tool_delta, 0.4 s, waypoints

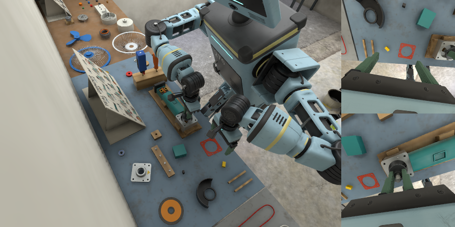R 101 763 559, 0 100 0, -40 0 92, 21. L 216 695 380, 0 100 0, -39 0 92, 100. Base. Camera 861, 2 81 59, 100 -3 0

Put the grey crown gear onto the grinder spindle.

R499499509500500500479 L500500500
